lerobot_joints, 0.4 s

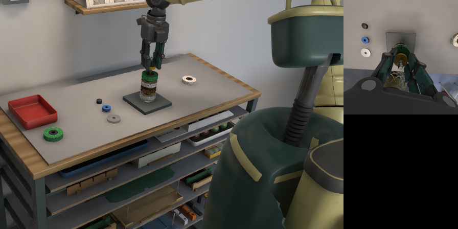R joints 147 10 48 96 -33 -70 53, 672 64 172, 0 0 -100, 0 -100 0, 30. Torso joints 455. Camera -475 658 756, 73 -45 -52, -46 -88 12
{"j1.pos": 146.7, "j2.pos": 10.5, "j3.pos": 47.7, "j4.pos": 96.4, "j5.pos": -32.9, "j6.pos": -69.6, "j7.pos": 52.5, "grip.pos": 27, "t1.pos": 455.0}

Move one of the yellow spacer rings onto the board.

{"j1.pos": 148.1, "j2.pos": 10.7, "j3.pos": 48.8, "j4.pos": 93.3, "j5.pos": -31.5, "j6.pos": -73.9, "j7.pos": 51.3, "grip.pos": 22, "t1.pos": 455.0}
